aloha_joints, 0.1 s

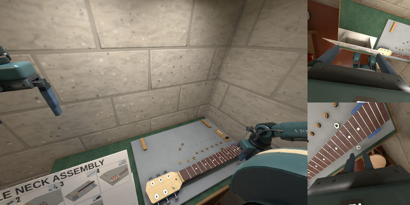R joints 31 108 -79 100 -77 43 -166, 213 -585 78, 0 1 -100, -44 -90 -1, 24. L joints 122 42 -91 99 117 -106 60, 414 184 448, 0 0 -100, 0 -100 0, 110. Torso joints 444. Base. Head -22 32. Camera 112 -33 611, 79 -32 -53, -37 -93 0
[2.133, 0.738, -1.597, 1.724, 2.047, -1.847, 1.048, 1.00, 0.538, 1.882, -1.373, 1.749, -1.352, 0.744, -2.889, 0.22, 0.444, 0.000, 0.000, 0.000, -0.383, 0.560]

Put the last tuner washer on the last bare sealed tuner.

[2.133, 0.738, -1.597, 1.724, 2.047, -1.847, 1.048, 1.00, 0.535, 1.872, -1.374, 1.742, -1.356, 0.740, -2.886, 0.25, 0.444, 0.000, 0.000, 0.000, -0.383, 0.560]
